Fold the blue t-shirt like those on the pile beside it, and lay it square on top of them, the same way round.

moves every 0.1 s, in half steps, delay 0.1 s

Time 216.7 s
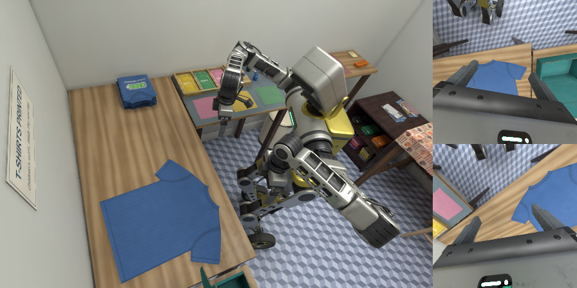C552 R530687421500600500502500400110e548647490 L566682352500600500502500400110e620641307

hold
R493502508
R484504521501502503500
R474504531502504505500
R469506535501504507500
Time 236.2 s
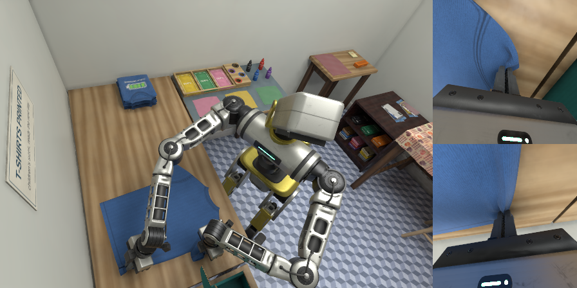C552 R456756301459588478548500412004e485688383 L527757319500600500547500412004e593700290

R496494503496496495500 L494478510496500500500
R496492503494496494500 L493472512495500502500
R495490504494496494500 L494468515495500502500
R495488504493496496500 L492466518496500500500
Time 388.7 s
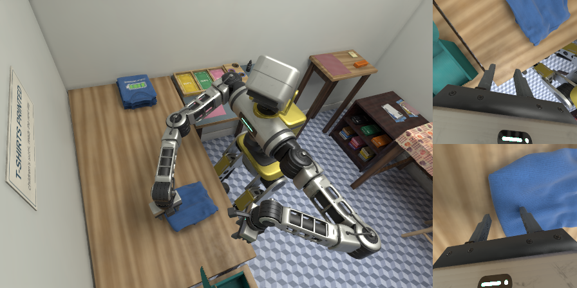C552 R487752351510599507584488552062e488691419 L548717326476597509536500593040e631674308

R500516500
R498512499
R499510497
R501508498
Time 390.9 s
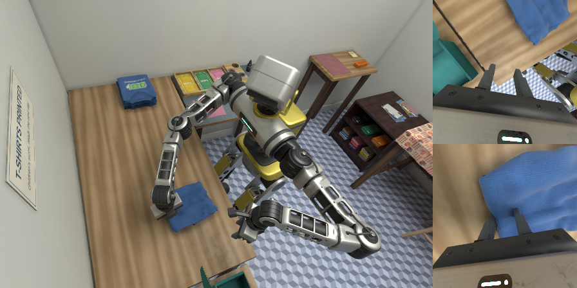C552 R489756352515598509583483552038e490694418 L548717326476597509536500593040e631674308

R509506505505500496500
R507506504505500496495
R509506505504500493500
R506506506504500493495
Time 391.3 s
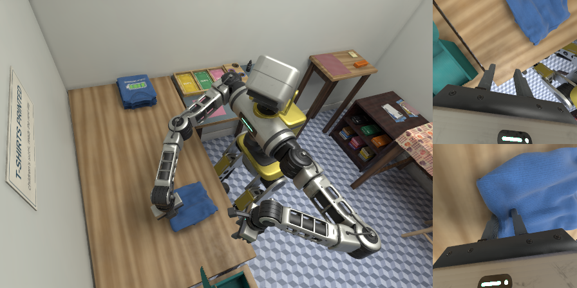C552 R490756353518598511583479552029e491694418 L548717326476597509536500593040e631674308

R509506505
R507504504501500498494
R507504504
R504504505500500500495
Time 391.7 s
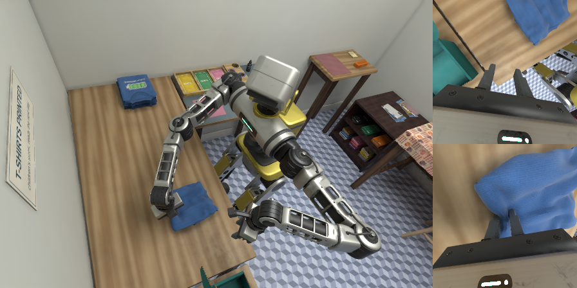C552 R491756354521597512582476552020e491694417 L548717326476597509536500593040e631674308

R505504503
R505506503
hold
hold
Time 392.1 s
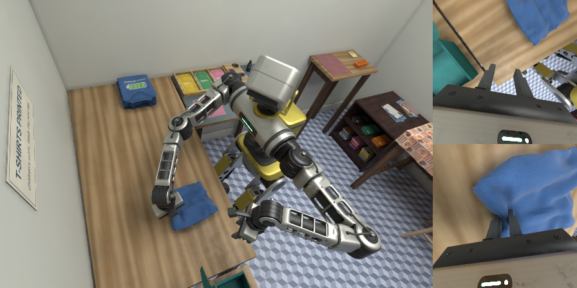C552 R492756354521597512582476552016e490694418 L548717326476597509536500593040e631674308

hold
R501504503503500499496
hold
R502506501500500500500
hold
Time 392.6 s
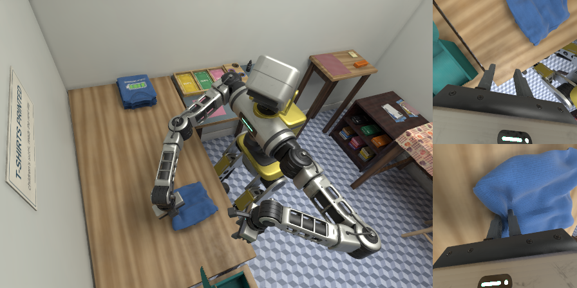C552 R492756354521597513582475551014e491694418 L548717326476597509536500593040e631674308

R501506503500500500493
R501506503500500500493
R499506502502500501495
R499506502502500501495
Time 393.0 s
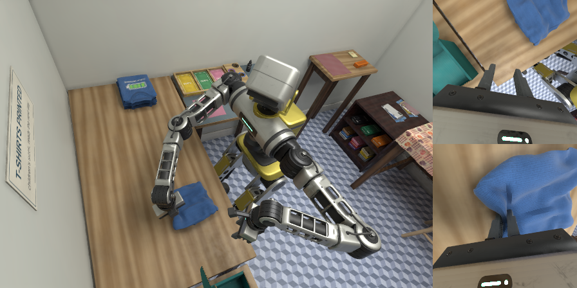C552 R493756354521597512582476551011e490694419 L548717326476597509536500593040e631674308

R499506502500500500495
hold
hold
hold
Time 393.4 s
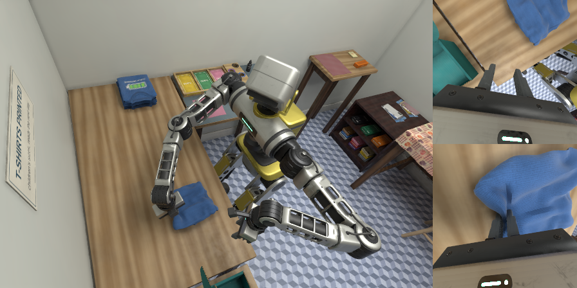C552 R492756354521597512582476551010e490694418 L548717326476597509536500593040e631674308

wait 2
R502496501
R502486501503500499500
R503480504
R505476503501500498500
R505474503501500498500
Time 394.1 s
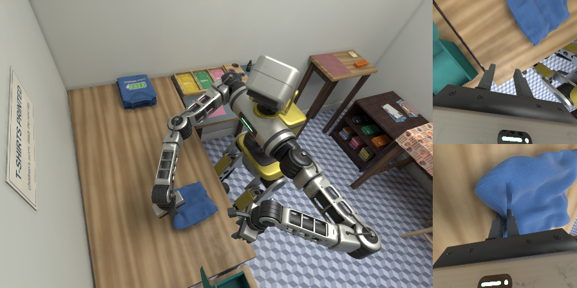C552 R493753354521597513582475551009e490693418 L548717326476597509536500593040e631674308

R505472503502500497500
R506472506
R508474507501500498500
R510474506
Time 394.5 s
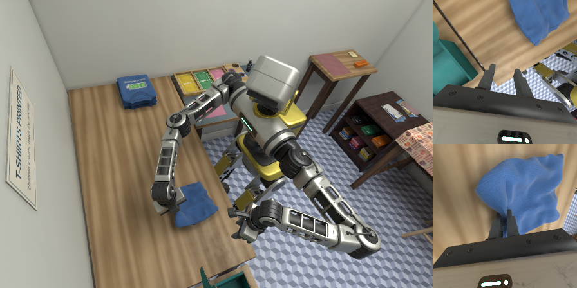C552 R494747355523596514582473551009e488691419 L548717326476597509536500593040e631674308

R510472503501500498500
R510468503
R512468507
R516466509500498500500
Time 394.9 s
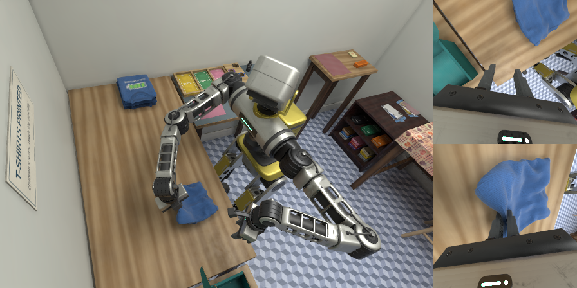C552 R496741356523596514582473551009e486689420 L548717326476597509536500593040e631674308

R517464510499498502500
R520464513499498502500
R521466516499496502500
R522466514498496503500e486472513
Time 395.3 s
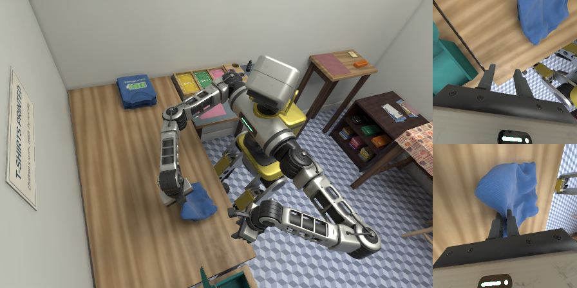C552 R500734359522597514581474552009e484686423 L548717326476597509536500593040e631674308

R520466513498496503500e485460510
R517468514498496503500e487460511
R514468512498496503500e491470509
R512468511497496505500e492474510
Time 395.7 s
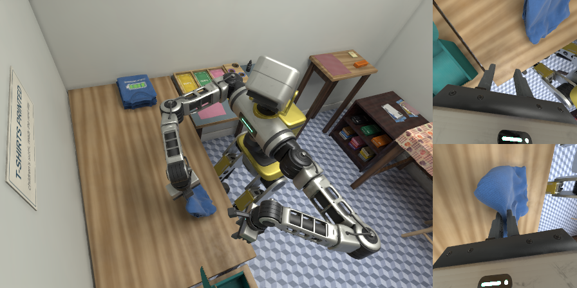C552 R504727362519597513580477555009e481679425 L548717326476597510536500593040e631674308

R510472510497496505500e492472510
R509470509495494504500e493462512
R508474511495494504500 Le500500500
R508474511496494507500
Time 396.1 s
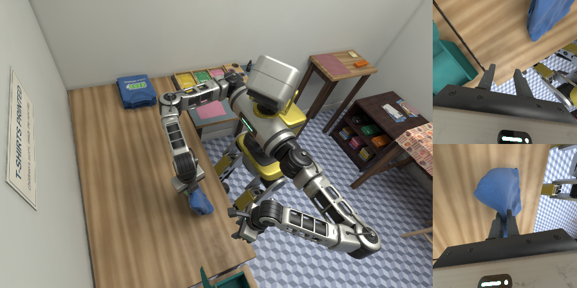C552 R506720364514598510579482558009e479672427 L548717326476597509536500593040e631674308

R507472508494494506500
R507478508494494506500
R505476507496494507500
R505476507496494507500
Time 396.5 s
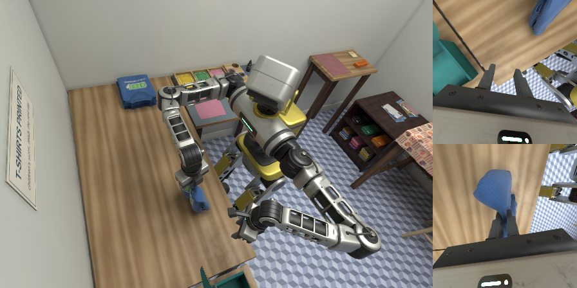C552 R508714366510599507578488562009e478668430 L548717326476597509536500593040e631674308

R505476507494494506500
R502478508494494506500e498472512
R501480507495494504500e499466511
R500488504498496503500
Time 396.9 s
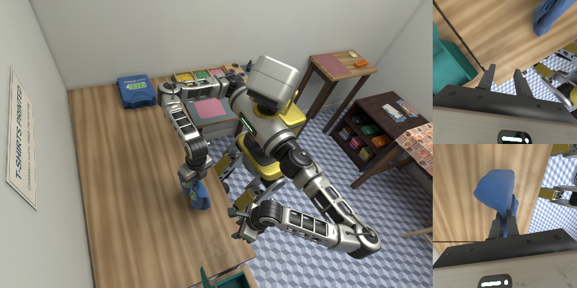C552 R509709368504600503575495566009e477663431 L548717326476597509536500593040e631674308

hold
R500500500
hold
hold
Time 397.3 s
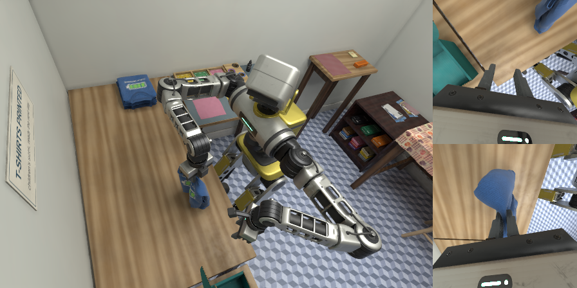C552 R509708368503600503574496567009e477660432 L548717326476597509536500593040e631673308

hold
hold
hold
hold
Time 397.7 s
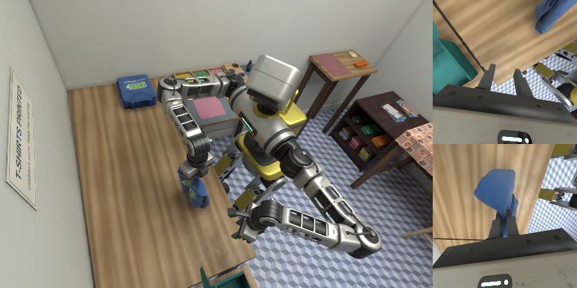C552 R509708368503600503574496567009e477660432 L548717326476597509536500593040e631673308

hold
hold
hold
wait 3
R493500508500498500500
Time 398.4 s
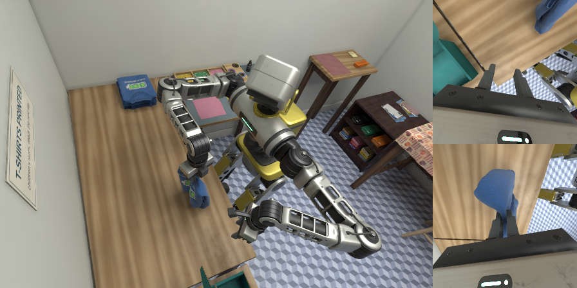C552 R509708368503600503574496567009e477660432 L548717326476597509536500593040e631673308

R488500518500494500500
R485500524500492500500
R485500524500490500500
R481500526500490500500
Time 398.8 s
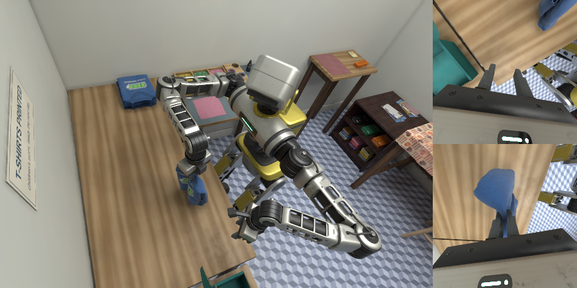C552 R507708372503600503572496569009e475661435 L548717326476597509536500593040e631673308

R479500530500488500500
R479500530500488500500
R481500531500488500500
R477500533500488500500
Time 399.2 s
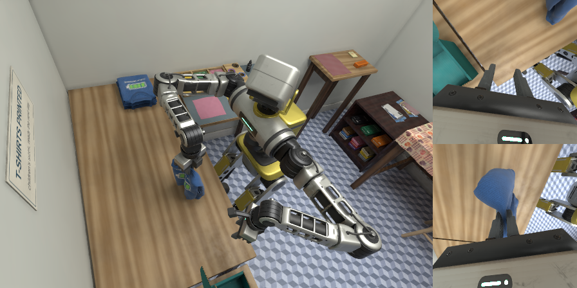C552 R502708377502600502566497575009e472661442 L548717326476597509536500593040e631673308

R473500536500486500500
R472498537500486500500
R474496538500486500500
R474498538500486500500
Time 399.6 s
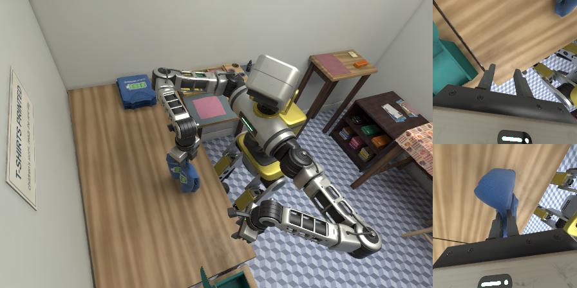C552 R498708384502600502559497580009e469662450 L548717326476597509536500593040e631673308

R471500539500484500500
R470500541500484500500
R470500543500484500500
R470500545500482500500
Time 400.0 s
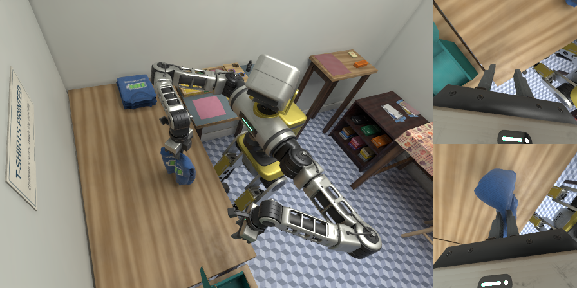C552 R491708393502600502549497587009e467663460 L548717326476597509536500593040e631673308

R470502545502482501500
R468502546502484501500
R468500546500482500500
R468498549500482500500
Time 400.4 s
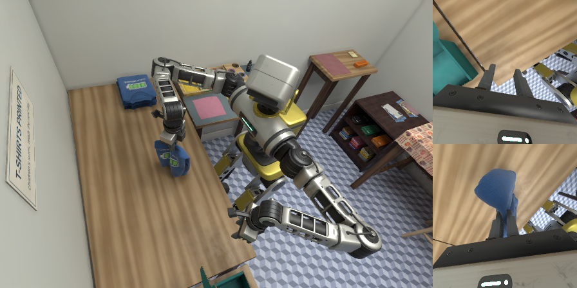C552 R484708403501600502538497593009e466665471 L548717326476597510536500593040e631673308

R470500550500482500500
R470498550500482500500
R470496550500482500500
R470498550500482500500
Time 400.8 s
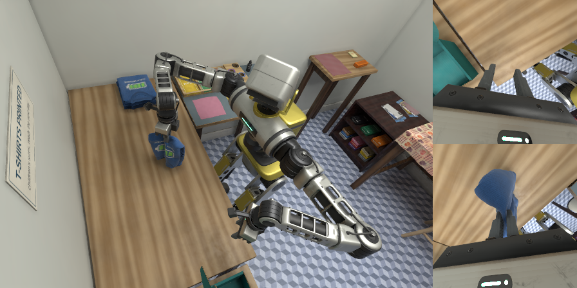C552 R477708414501600502525498597009e467667483 L548717326476597509536500593040e631673308

R472500551500482500500
R472500551500482500500
R472500551500482500500
R472500551500482500500
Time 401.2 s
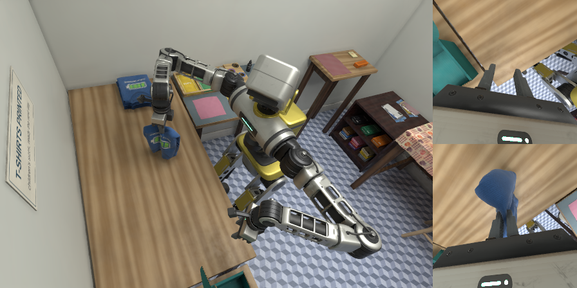C552 R471708425501600501512498599009e470668494 L548717326476597509536500593040e631673308

R472500551499482502500
R473498549499482502500
R476498548500482500500
R477500546502484501500
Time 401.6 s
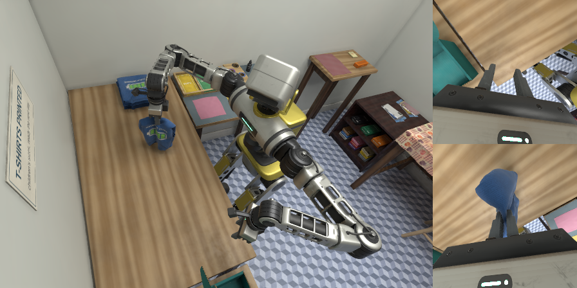C552 R465708436500600501498499600009e475670505 L548717326476597509536500593040e631673308

R477502546502484501500
R477502545500484500500
R476502544500484500500
R478500540500484500500
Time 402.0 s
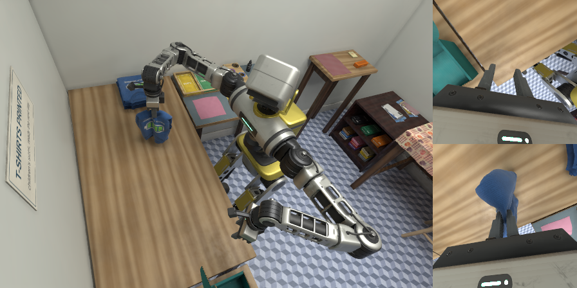C552 R460708445500600501488499599009e479671512 L548717326476597509536500593040e631673308

R480498539500486500500
R482498540500486500500
R482500540500486500500
R484500537500488500500
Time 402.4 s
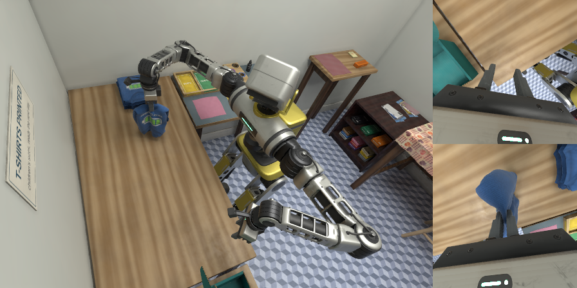C552 R455708455500600501476499597009e483671518 L548717326476597509536500593040e631673308

R486500533500488500500
R485500531500488500500
R485500531500488500500
R486500529499490502500
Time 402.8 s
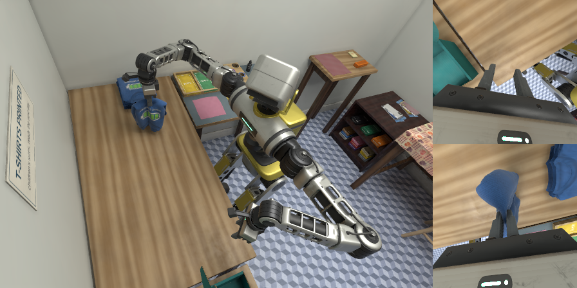C552 R451708462500600501467500594009e487672522 L548717326476597509536500593040e631673308

R488500525499490502500
R487500523500492500500
R489500519500492500500
R493500512
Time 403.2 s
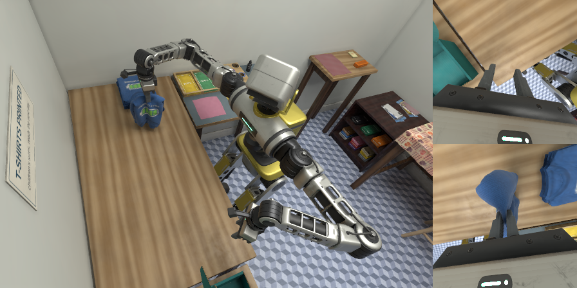C552 R449708468500600500460500592009e489672524 L548717326476597509536500593040e631673308

hold
hold
hold
hold
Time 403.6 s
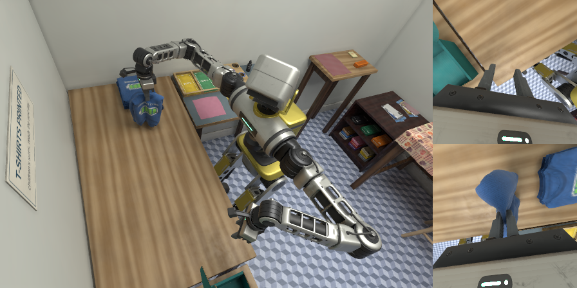C552 R448708469500600500459500591009e490672525 L548717326476597509536500593040e631673308

hold
hold
R501500498
hold
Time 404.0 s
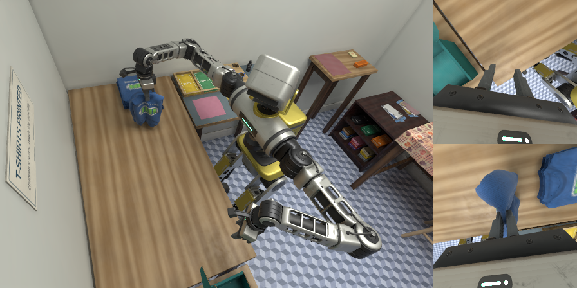C552 R448708469500600500459500591009e490672525 L548717326476597509536500593040e631673308

hold
hold
hold
hold
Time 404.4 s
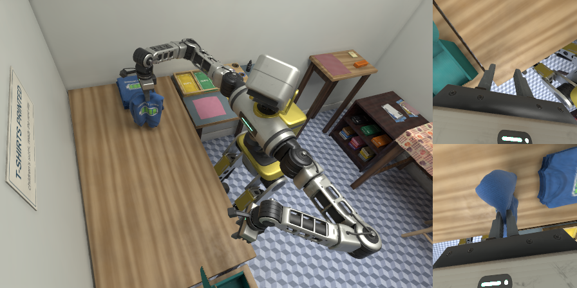C552 R448708469500600500459500591009e490672525 L548717326476597509536500593040e631673308

hold
hold
hold
hold
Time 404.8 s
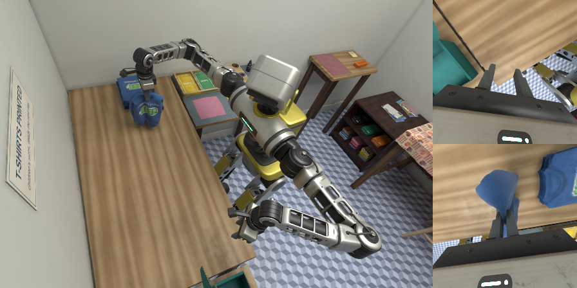C552 R448708469500600500459500591009e490672525 L548717326476597509536500593040e631673308

hold
hold
hold
hold
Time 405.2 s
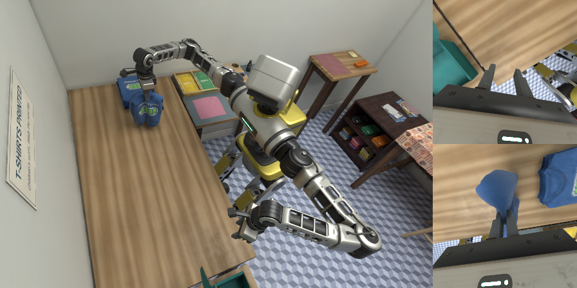C552 R448708469500600500459500591009e490672525 L548717326476597509536500593040e631673308

R494496515
R488494530
R483494534
R483498531
